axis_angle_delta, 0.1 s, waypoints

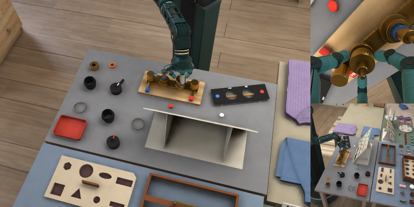R 198 265 82, 0 0 -100, -58 -82 0, 49, tips 0 -33 152, 28 16 152, -28 16 152. Base. Camera 807 928 1321, -30 -43 -85, -79 61 -3

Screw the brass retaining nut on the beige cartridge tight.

position: 0.0 0.0 0.0; rotation: 0.36 0.10 0.93 0.4; gripper: 4.2; thumb: 0.0 0.4 0.0; index: -0.3 -0.2 0.0; middle: 0.3 -0.2 0.0
base: 0.0 0.0 0.0
